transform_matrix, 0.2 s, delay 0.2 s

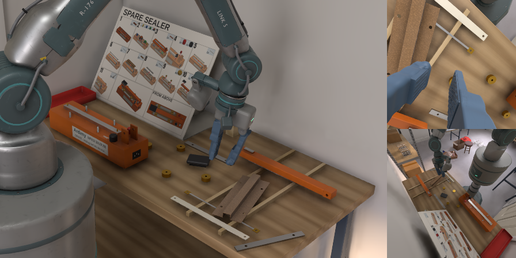R 501 -69 118, -8 16 -98, -45 88 18, 30. Base. Camera -418 -1043 895, 58 67 -47, 77 -64 4
matrix: -0.891 -0.445 -0.084 0.501 -0.453 0.877 0.162 -0.069 0.002 0.182 -0.983 0.118; gripper: 0.030
base: 0.000 0.000 0.000

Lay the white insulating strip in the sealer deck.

matrix: -0.908 -0.413 -0.074 0.527 -0.419 0.894 0.159 -0.123 0.001 0.175 -0.985 0.067
